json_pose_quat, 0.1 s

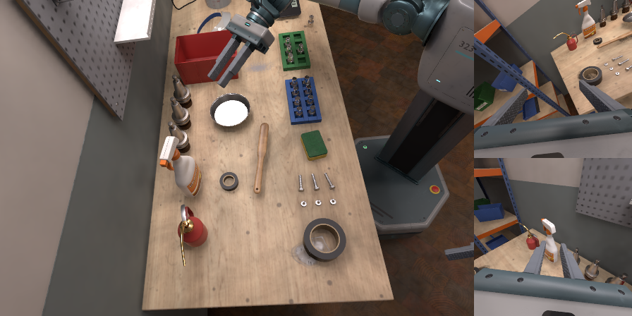R 581 -495 324, 91 -5 -42, -12 -98 -15, 35. L 652 191 307, 64 -57 -52, -77 -54 -35, 128. Camera 901 -25 917, -26 -40 -88, -68 73 -12
{"right": {"position": [0.581, -0.495, 0.324], "rotation": [0.032, -0.838, 0.094, -0.537], "gripper": 0.035}, "left": {"position": [0.652, 0.191, 0.307], "rotation": [0.074, 0.732, -0.475, 0.483], "gripper": 0.128}}

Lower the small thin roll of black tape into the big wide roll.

{"right": {"position": [0.596, -0.499, 0.253], "rotation": [0.030, -0.840, 0.093, -0.533], "gripper": 0.019}, "left": {"position": [0.652, 0.192, 0.307], "rotation": [0.074, 0.732, -0.474, 0.484]}}
